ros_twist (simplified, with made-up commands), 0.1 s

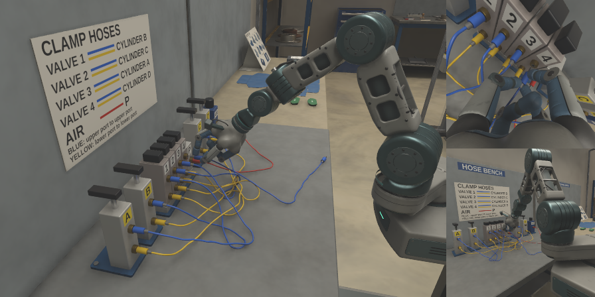R 674 -4 116, 65 -4 -75, -5 -100 0, 2, tips 0 -11 156, 32 0 161, 0 11 158, 23 0 99. Base. Camera 407 831 606, 22 -86 -46, -97 -24 -1

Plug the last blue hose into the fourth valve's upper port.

twist: {linear: {x: 0.014, y: 0.004, z: 0.004}, angular: {x: 0.02, y: 0.10, z: -0.09}}
gripper: {position: 0.000}
thumb: {thumb_x: 0.000, thumb_y: 0.000, thumb_z: 0.000}
index: {index_x: 0.000, index_y: 0.000, index_z: 0.000}
middle: {middle_x: 0.000, middle_y: 0.000, middle_z: 0.000}
ring: {ring_x: 0.000, ring_y: 0.000, ring_z: 0.000}
cmd_vel: {linear: {x: 0.000, y: 0.000}, angular: {z: 0.00}}
